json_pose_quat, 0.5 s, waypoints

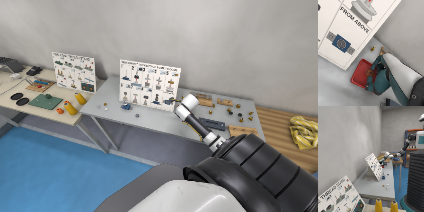R 402 -469 26, 0 0 -100, 69 -73 0, 12, tips 17 27 106, 18 64 108, 7 44 65, -10 42 58, -21 41 52. Base. Head -32 50. Camera 56 -46 688, 54 -34 -77, -53 -85 0
{"arm": {"position": [0.402, -0.469, 0.026], "rotation": [0.000, -0.929, -0.370, 0.000], "gripper": 0.012, "thumb": [0.017, 0.027, 0.106], "index": [0.018, 0.064, 0.108], "middle": [0.007, 0.044, 0.065], "ring": [-0.010, 0.042, 0.058], "little": [-0.021, 0.041, 0.052]}, "base": [0.000, 0.000, 0.000], "head": [-0.560, 0.873]}

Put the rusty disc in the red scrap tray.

{"arm": {"position": [0.404, -0.471, 0.020], "gripper": 0.008, "thumb": [0.016, 0.029, 0.105], "index": [0.019, 0.059, 0.106], "ring": [-0.010, 0.043, 0.058]}}
